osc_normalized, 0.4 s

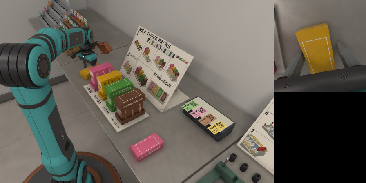R 375 431 27, 0 0 -100, -33 95 0, 72. Base. Camera 80 -555 694, 42 64 -64, 84 -54 0

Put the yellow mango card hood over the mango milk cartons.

[0.004, -0.009, -0.005, 0.000, 0.000, 0.000, -0.32, 0.000, 0.000, 0.000]
